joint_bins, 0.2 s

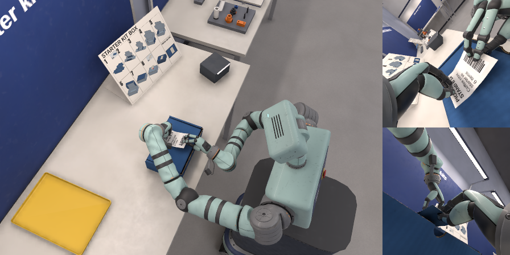R joints 52 22 -64 116 -27 -112 118, 527 -20 903, 93 -4 -37, 36 -17 92, 0, tips 15 33 104, 22 39 105, 5 43 105. L joints 82 19 -25 63 107 -107 -10, 615 -16 890, 0 -3 -100, -3 100 -3, 8, tips 12 -29 105, 17 -50 105, 4 -50 105. Torso joints 144. Base. Camera 234 584 2137, 21 -47 -86, -91 -41 0

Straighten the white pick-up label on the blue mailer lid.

128 128 128 128 128 128 128 1 128 128 128 128 128 128 128 128 128 127 128 128 128 127 129 127 27 128 128 128 128 128 128 128 128 128 128 128 128 128
